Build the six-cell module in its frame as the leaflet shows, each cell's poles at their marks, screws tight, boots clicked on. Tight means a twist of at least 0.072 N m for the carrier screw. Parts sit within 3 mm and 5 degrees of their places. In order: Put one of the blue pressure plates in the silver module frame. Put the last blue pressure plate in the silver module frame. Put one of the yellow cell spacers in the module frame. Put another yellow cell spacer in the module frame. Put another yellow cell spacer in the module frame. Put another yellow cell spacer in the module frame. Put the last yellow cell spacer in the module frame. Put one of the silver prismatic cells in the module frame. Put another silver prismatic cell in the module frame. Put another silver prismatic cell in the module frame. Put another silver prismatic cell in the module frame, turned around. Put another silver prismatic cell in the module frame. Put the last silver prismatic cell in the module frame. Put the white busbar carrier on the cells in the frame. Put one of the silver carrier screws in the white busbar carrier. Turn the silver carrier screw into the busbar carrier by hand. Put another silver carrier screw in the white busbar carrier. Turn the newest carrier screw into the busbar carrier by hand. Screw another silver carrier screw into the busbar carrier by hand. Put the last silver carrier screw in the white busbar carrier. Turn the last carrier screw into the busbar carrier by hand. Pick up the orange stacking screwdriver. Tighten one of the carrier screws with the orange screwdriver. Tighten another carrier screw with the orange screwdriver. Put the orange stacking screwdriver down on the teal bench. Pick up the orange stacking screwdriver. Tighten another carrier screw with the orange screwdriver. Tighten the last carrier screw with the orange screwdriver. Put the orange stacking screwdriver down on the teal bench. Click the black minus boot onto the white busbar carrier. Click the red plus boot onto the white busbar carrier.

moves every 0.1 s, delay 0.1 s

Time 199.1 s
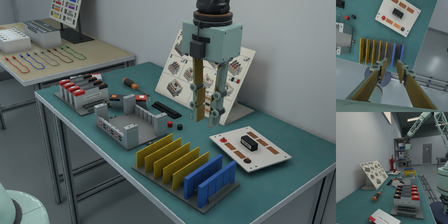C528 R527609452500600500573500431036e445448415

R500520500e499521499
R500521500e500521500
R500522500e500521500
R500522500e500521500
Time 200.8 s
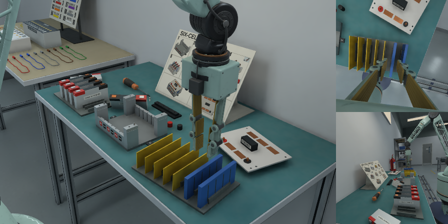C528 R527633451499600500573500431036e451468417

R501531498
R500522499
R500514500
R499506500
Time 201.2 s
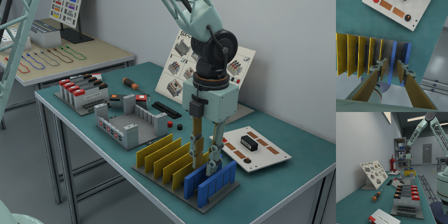C528 R527645450499600500572501431036e458471419

R499503500
hold
R500500500500500499464
hold
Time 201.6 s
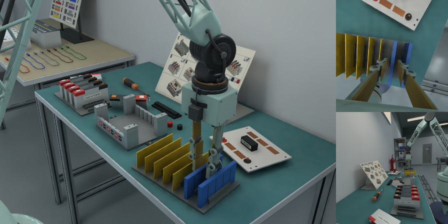C528 R527646450500600500572500431036e458471419

R500500500
hold
hold
hold
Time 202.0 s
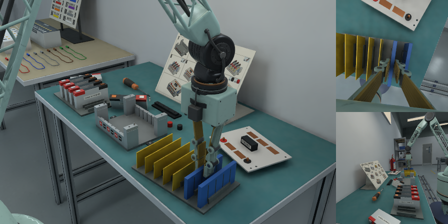C528 R527646450500600500572500431012e457471419

R500498500
R500489500
R500476500
R500460500
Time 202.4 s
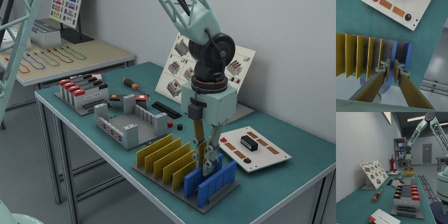C528 R527643450500600500572500431011e454469418

R500449500
R499447502
R496454507
R486468520499501501500
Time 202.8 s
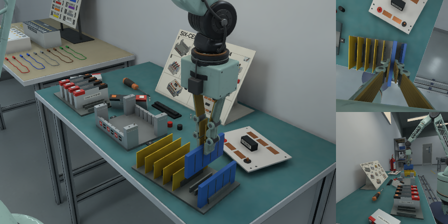C528 R527623451501600501572500431011e440464412

R476480533500502501500
R470491542501502500500
R467496545502502500500
R465499548503502500500
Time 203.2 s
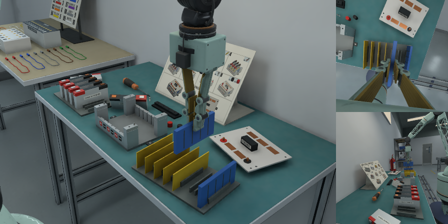C528 R517615465502600499570498429011e432462415

R465500548503503501500
R465499547503503501500
R465500547503502501500
R465499547503502501500
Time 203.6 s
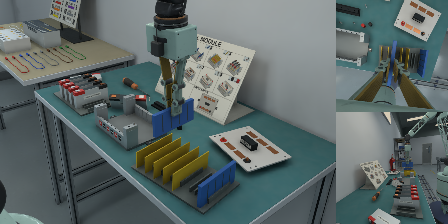C528 R502615485504600500567497426011e426462421

R465500548503502501500
R465500548503502501500
R466502547503502501500
R470508541503502501500
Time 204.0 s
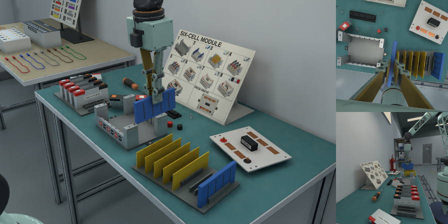C528 R487614504506600501564497423011e423463428

R475517534
R485530521503501502500
R494539509
R499536502
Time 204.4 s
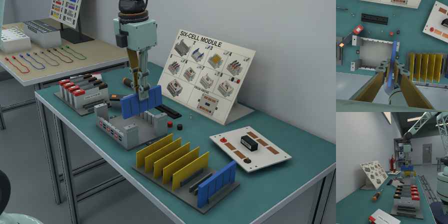C528 R479623516505600502563498422011e425466438

R499526499
R500513499
R500505500
hold
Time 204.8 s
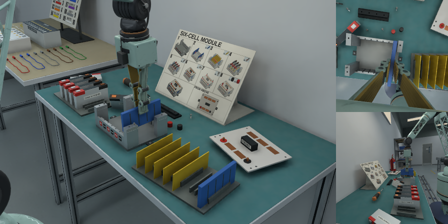C528 R479633516504600504563500422011e428467442

hold
hold
R501500498
R502500496
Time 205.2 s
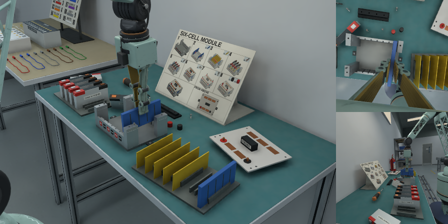C528 R479633516505600503563500422011e428467442

R503499496
R503500497
R502502498
R501504499
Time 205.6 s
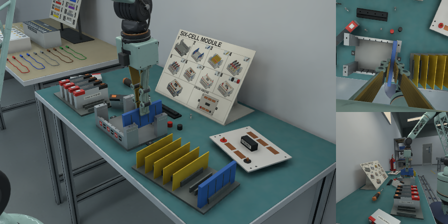C528 R480633515504600504563500422011e428467441

R500504499
R500504499
R499504499
R498504499
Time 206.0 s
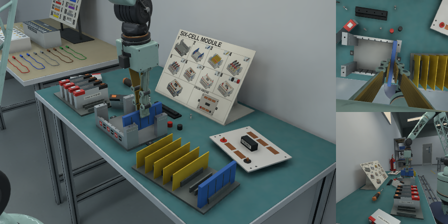C528 R480635515504600504563500422011e429468442

R499504499
R500504499
R501504500499500501500
R501504501498500502500
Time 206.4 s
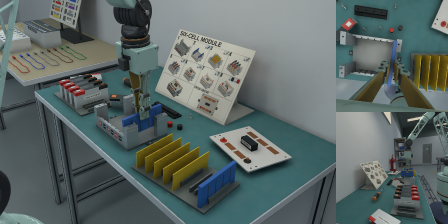C528 R480637515504600504563500422011e430468443

R502505502497500503500
R502505501498500503500
R501505501499500502500
R500504500
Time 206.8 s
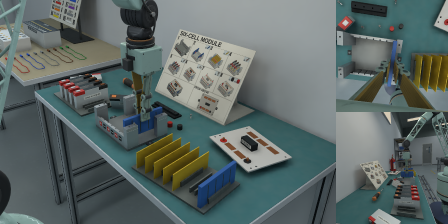C528 R480639515500600500563500422011e433471447

R500505500
R500505500
R500505500
R500504500
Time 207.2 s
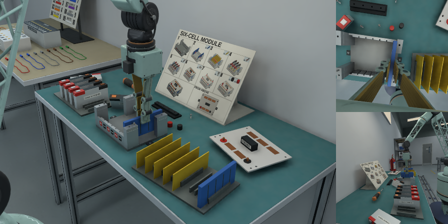C528 R480642515500600500563500422011e434471448

R500504500
R500504500
R500505500
R500504500
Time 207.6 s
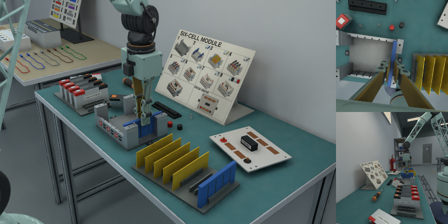C528 R480644515500600500563500422011e435472450

R500504500
R500504500
R500505500
R500504500
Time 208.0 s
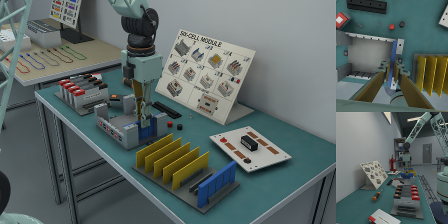C528 R480645515500600500563500422011e436473451

R500504500
R500500500
hold
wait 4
R500500500500500500515
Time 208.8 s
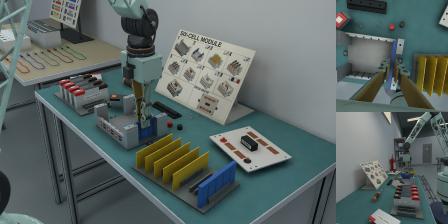C528 R480645515500600500563500422011e436473451

hold
hold
hold
hold
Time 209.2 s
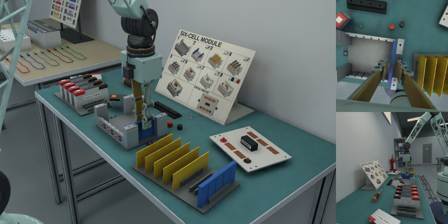C528 R480645515500600500563500422027e436473451

R500493500
R501483500
R502472498
R505466494500499500510
R513471483
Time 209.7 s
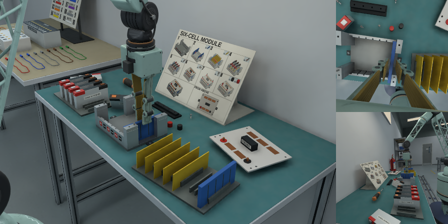C528 R481637515500600500563500422027e432469444

R522481471499499500500
R530492462499498501500
R532498457
R534501456499498500500
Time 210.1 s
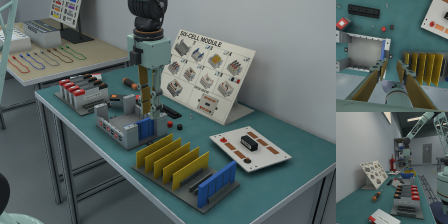C528 R490630502499600501565501424037e434466434

R533501456499498499500
R533500456498498498500
R534500456498498498500
R534500456498498498500
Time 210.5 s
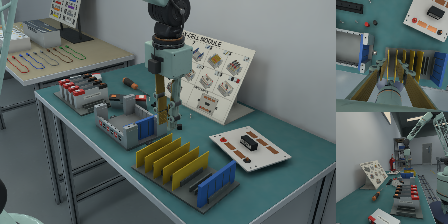C528 R504630483499600502567502426037e439466426

R533501456498498499500
R533501456497498499500
R534501456497498498500
R534500456498498498500
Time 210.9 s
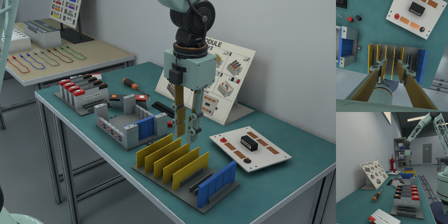C528 R519630465498600502570503428037e445466419

R533500456498498498500
R531506459497498498500
R527512463497498499500
R520518474
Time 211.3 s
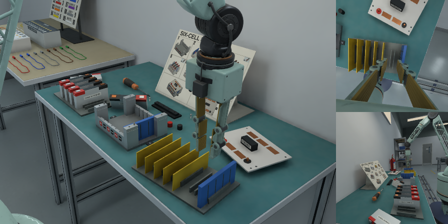C528 R532631448499600502572502430037e452468413

R511519486
R503514496
R501507499
hold
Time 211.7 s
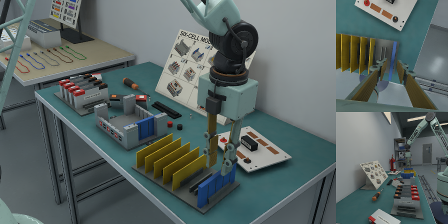C528 R536637442499600501572502431037e457470414

hold
R500509500
R500518500500500499500
R501522501
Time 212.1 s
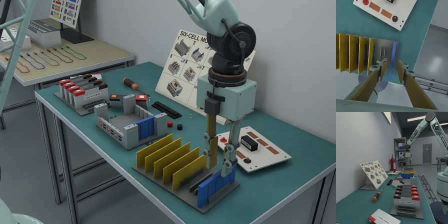C528 R536640442500600500572500431037e459471415

R500517500
R500510500
hold
hold
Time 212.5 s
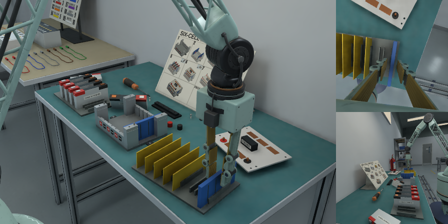C528 R536646442500600500572500431037e463473416

R500499500500500500464
hold
R500500500
hold
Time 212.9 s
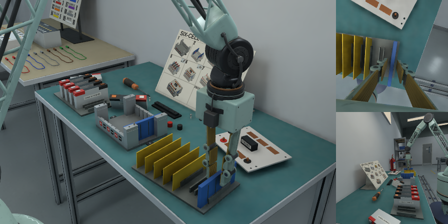C528 R536646442500600500572500431021e462473416

hold
hold
R500498500
R500490500
R500478500
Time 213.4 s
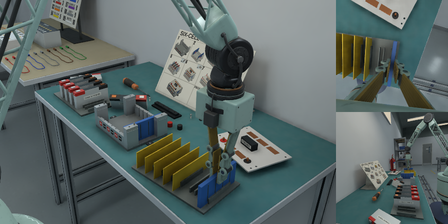C528 R536645442500600500572500431011e461472416

R499462501
R497453504
R489454514
R481463525500501500500
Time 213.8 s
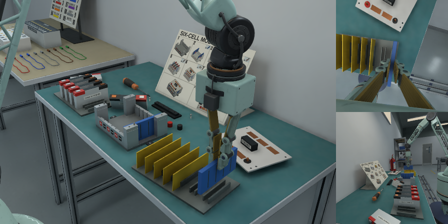C528 R535629443501600501572500431011e449466412

R472477535
R468487541501501501500
R466496545502501501500
R465499545502501501500
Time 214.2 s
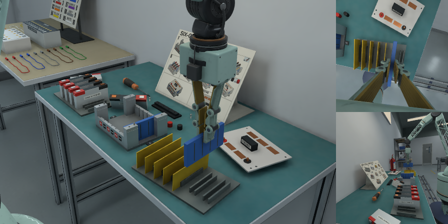C528 R523620458502600499571498430011e438464416

R465500544502502501500
R465499544
R465499544503501502500
R465500545503501501500
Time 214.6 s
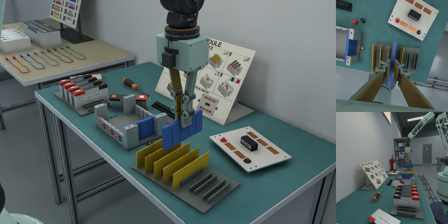C528 R509620477503600499569497428011e431463421

R465500545503502501500
R465500545
R466500544503501502500
R465500544503501502500
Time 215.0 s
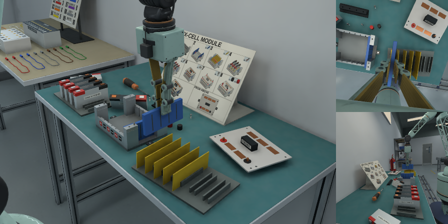C528 R494619495504600500568497426011e427463427

R465500544503501501500
R465500545503501501500
R465500545503502501500
R465500545
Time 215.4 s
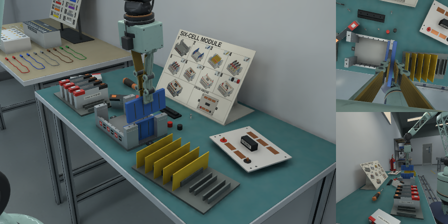C528 R480619514505600501566498425011e423464435

R465500544502501501500
R466501544502501501500
R466505544502501501500
R467510543503501501500
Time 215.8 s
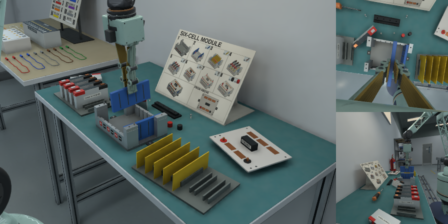C528 R465619532506600502564497423011e419467445

R471520537
R477528529502501502500
R487529517502501502500
R495523508
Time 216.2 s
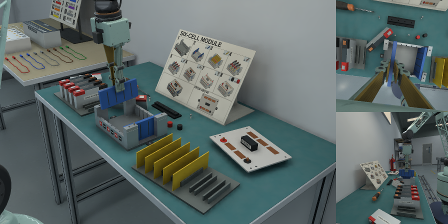C528 R454628546506600502563498422011e418472458

R499513501
hold
hold
hold
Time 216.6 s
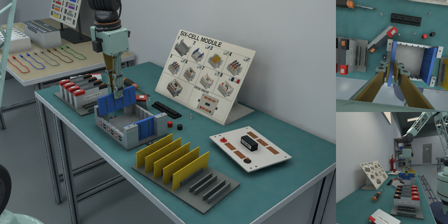C528 R454633547505600504563500422011e419472459

hold
R499500501
R499500502
R499502502
